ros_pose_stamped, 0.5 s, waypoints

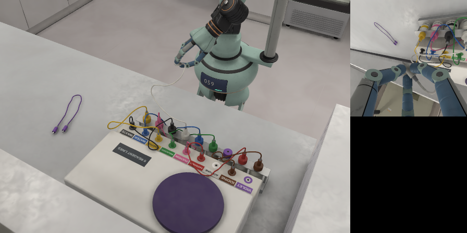R 469 17 324, 46 -53 -71, 71 70 -6, 11, tips 0 -14 147, 13 4 147, -12 4 147. Base. Camera 1347 487 1027, -62 -35 -70, -49 87 1
pose: {position: {x: 0.4686, y: 0.0166, z: 0.3236}, orientation: {x: 0.349, y: 0.858, z: -0.171, w: 0.337}}
gripper: {position: 0.0108}
thumb: {thumb_x: 0.0000, thumb_y: -0.0139, thumb_z: 0.1466}
index: {index_x: 0.0131, index_y: 0.0036, index_z: 0.1472}
middle: {middle_x: -0.0119, middle_y: 0.0044, middle_z: 0.1465}
base: {forward: 0.0000, left: 0.0000, turn_left: 0.000}

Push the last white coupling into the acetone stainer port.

pose: {position: {x: 0.5485, y: 0.1262, z: 0.3674}, orientation: {x: 0.536, y: 0.745, z: 0.020, w: 0.396}}
gripper: {position: 0.0000}
thumb: {thumb_x: 0.0000, thumb_y: -0.0138, thumb_z: 0.1466}
index: {index_x: 0.0023, index_y: 0.0034, index_z: 0.1431}
middle: {middle_x: -0.0028, middle_y: 0.0031, middle_z: 0.1427}
